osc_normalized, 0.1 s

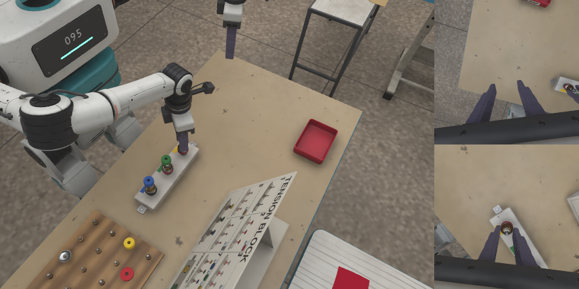R 404 69 72, 0 0 -100, 80 -60 0, 28. L 374 351 219, 0 0 -100, 49 -87 0, 50. Base. Camera 801 -361 915, -30 48 -83, 82 58 3

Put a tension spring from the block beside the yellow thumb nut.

[0.000, 0.000, 0.000, 0.000, 0.000, 0.000, 0.92, 0.000, 0.000, 0.000, 0.000, 0.000, 0.000, 0.22, 0.000, 0.000, 0.000]
